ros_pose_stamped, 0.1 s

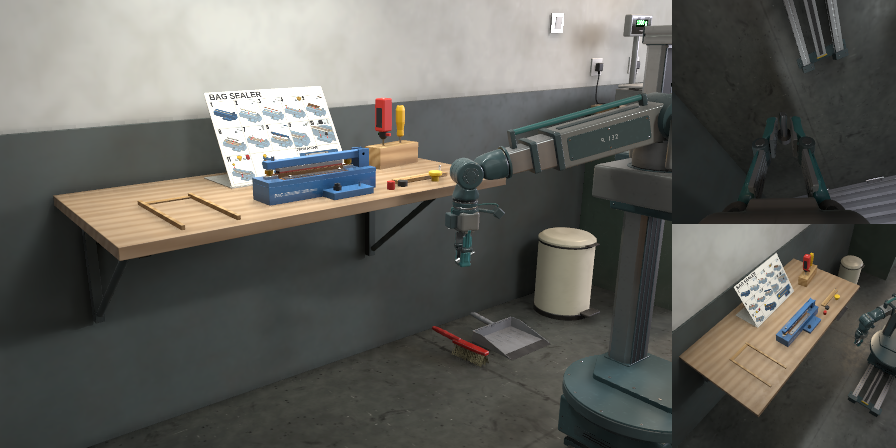R 512 -245 677, 0 0 -100, 34 94 0, 15. Base. Camera 1687 866 1227, -55 -79 -27, -82 58 -1
pose: {position: {x: 0.5117, y: -0.2448, z: 0.6774}, orientation: {x: 0.175, y: 0.985, z: 0.000, w: 0.000}}
gripper: {position: 0.0154}
base: {forward: 0.0000, left: 0.0000, turn_left: 0.000}

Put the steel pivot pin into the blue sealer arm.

pose: {position: {x: 0.5117, y: -0.2448, z: 0.7054}, orientation: {x: 0.175, y: 0.985, z: 0.000, w: 0.000}}
gripper: {position: 0.0080}
base: {forward: 0.0001, left: 0.0000, turn_left: 0.000}
